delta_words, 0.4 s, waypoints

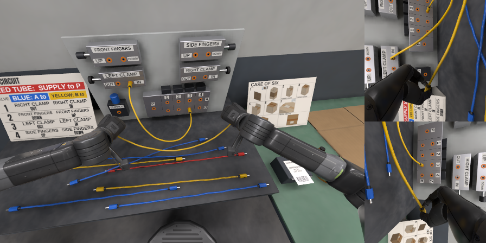R 222 472 435, 48 70 52, -69 -5 72, 2, tips 14 35 124, 17 58 125, 7 45 63, -10 43 56, -22 42 51. L -284 472 365, -60 70 38, -49 5 -87, 3, tips 15 -34 124, 16 -59 125, 7 -45 62, -10 -43 56, -22 -42 51. Base. Head 0 48. Camera 619, 0 74 67, 100 0 0

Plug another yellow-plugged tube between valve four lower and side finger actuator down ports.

R right 13 up 22 away 24 ccw 12 tipleft 2 close 2t504525489i503475488m500499501r500500500l501499501 L right 71 up 51 away 6 tipaway 2 cw 12 tipright 3 close 3t501488496i502511496m500501501r500500500l500500500 B500500500
